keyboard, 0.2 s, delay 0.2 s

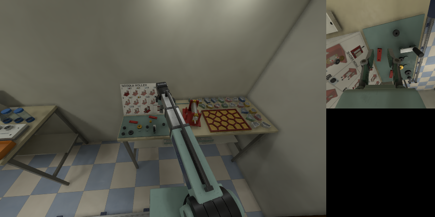R -10 660 673, 1 100 0, -11 0 -99, 36. Base. Camera 791, 0 69 72, 100 0 0

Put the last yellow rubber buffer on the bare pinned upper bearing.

> a29 f22 s7
